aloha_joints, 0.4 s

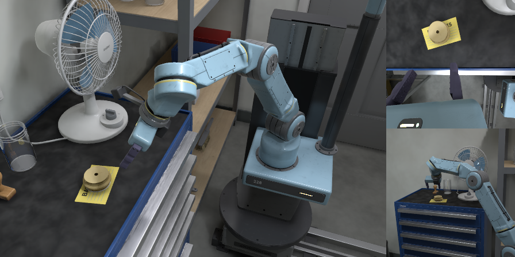R joints 29 31 10 54 -60 96 -148, 585 -324 134, 8 -49 -87, -99 -16 -1, 72. Torso joints 280. Base. Camera 1136 -7 668, -75 -24 -62, -32 95 2
[0.514, 0.536, 0.181, 0.948, -1.050, 1.674, -2.583, 1.00, 0.280, 0.000, 0.000, 0.000]

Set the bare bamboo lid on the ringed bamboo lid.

[0.502, 0.529, 0.176, 0.944, -1.058, 1.695, -2.587, 1.00, 0.280, 0.000, 0.000, 0.000]
